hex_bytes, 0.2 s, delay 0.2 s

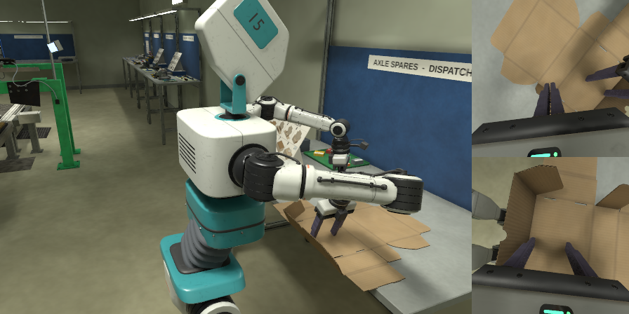R 316 682 1084, -13 94 32, 93 0 38, 80. L 417 589 1228, 13 99 -6, -39 0 -92, 4. Base. Camera 700, 0 34 94, 100 0 0

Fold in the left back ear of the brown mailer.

8008008008008008005FB75E7D07FA8907B1B9664B800800800
